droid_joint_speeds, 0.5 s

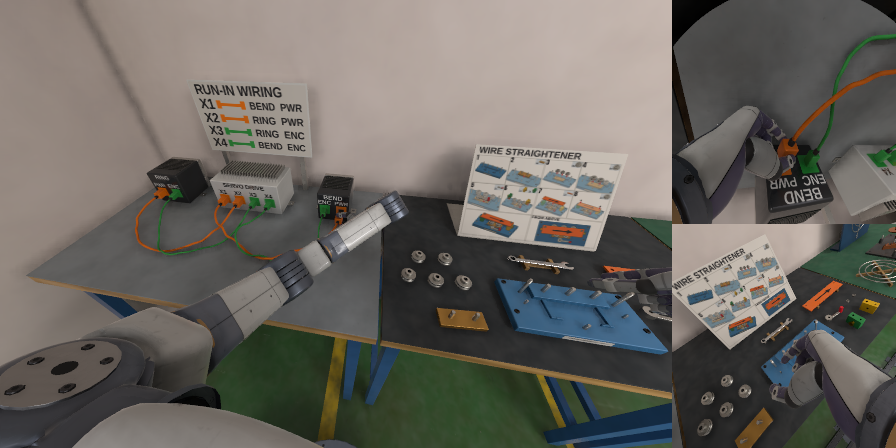R joints 40 81 -27 129 64 -69 109, 514 -307 221, 36 60 -71, 70 -68 -21, 23, tips 15 20 124, 15 73 125, 6 43 74, -10 40 66, -22 39 60. L joints 53 6 -42 62 -7 -106 -91, 673 248 48, 38 91 -18, 9 16 98, 9, tips 15 -30 124, 16 -62 125, 6 -45 63, -10 -43 56, -22 -42 51. Torso joints 686. Base. Head 23 41. Camera 127 33 546, 69 29 -66, 39 -92 0

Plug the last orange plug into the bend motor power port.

[0.00, 0.00, 0.00, 0.00, 0.00, 0.00, 0.00, 0.76, 0.000, 0.000, 0.000, 0.000, 0.000, 0.000, 0.000, 0.000, 0.000, 0.000, 0.000, 0.000, 0.000, 0.000, 0.000, 0.04, -0.03, 0.01, -0.09, -0.01, 0.05, 0.04, 1.00, 0.000, 0.000, 0.000, 0.000, 0.000, 0.000, 0.000, 0.000, 0.000, 0.000, 0.000, 0.000, 0.000, 0.000, 0.000, 0.000, 0.000, 0.000, 0.000, 0.00, 0.00]
